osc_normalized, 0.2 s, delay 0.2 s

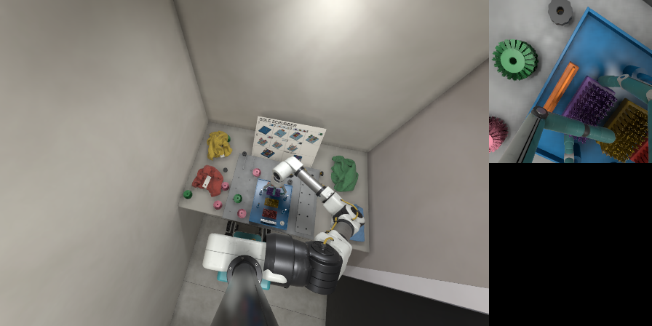R 414 -123 821, 0 0 -100, -100 5 0, 92, tips 0 53 154, 47 25 200, -46 24 199. Base. Camera 32 2 2032, 40 7 -92, 16 -99 0

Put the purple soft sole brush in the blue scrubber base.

[0.000, 0.000, 0.000, 0.000, 0.000, 0.000, 0.10, 0.000, 0.000, 0.000, 0.024, 0.018, 0.008, -0.041, 0.030, 0.014, 0.000, 0.000, 0.000]
